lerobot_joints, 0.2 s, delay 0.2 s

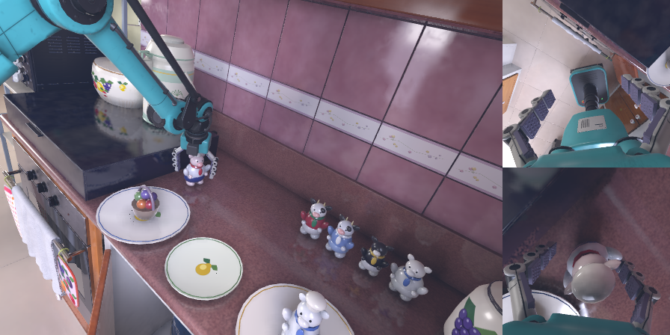R joints 36 53 135 7 76 -27, 598 -556 43, 27 -5 -96, -18 -98 0, 103. L joints -26 19 108 0 90 26, 503 -56 291, 0 0 -100, 0 -100 0, 116. Torso joints 206. Camera -249 -570 560, 86 -17 -48, -9 -98 20
{"right_j1.pos": 36.3, "right_j2.pos": 53.5, "right_j3.pos": 135.1, "right_j4.pos": 7.1, "right_j5.pos": 75.6, "right_j6.pos": -26.9, "right_grip.pos": 89, "left_j1.pos": -26.3, "left_j2.pos": 18.5, "left_j3.pos": 107.8, "left_j4.pos": 0.0, "left_j5.pos": 89.9, "left_j6.pos": 26.4, "left_grip.pos": 100, "t1.pos": 206.2}

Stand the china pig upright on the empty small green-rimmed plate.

{"right_j1.pos": 36.3, "right_j2.pos": 53.5, "right_j3.pos": 135.4, "right_j4.pos": 7.4, "right_j5.pos": 75.3, "right_j6.pos": -27.0, "right_grip.pos": 54, "left_j1.pos": -26.3, "left_j2.pos": 18.6, "left_j3.pos": 107.8, "left_j4.pos": 0.0, "left_j5.pos": 89.9, "left_j6.pos": 26.4, "left_grip.pos": 100, "t1.pos": 206.2}
